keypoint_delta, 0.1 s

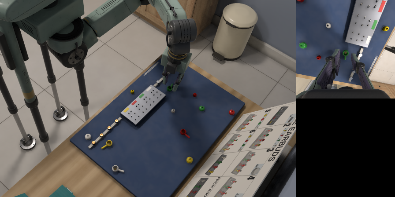R 155 946 735, 0 100 0, -91 0 42, 30. Base. Camera 1006, 6 82 57, 100 -8 0

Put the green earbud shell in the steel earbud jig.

R500503500499501498501501502
